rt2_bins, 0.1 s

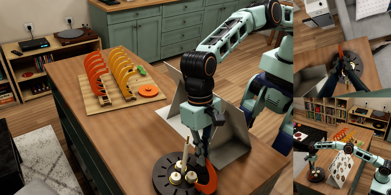R 721 146 189, 0 25 -97, 100 1 0, 5. Base. Camera 1102 421 716, -45 -68 -58, -83 55 0

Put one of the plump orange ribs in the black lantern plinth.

0 128 128 128 127 128 129 255 128 128 128
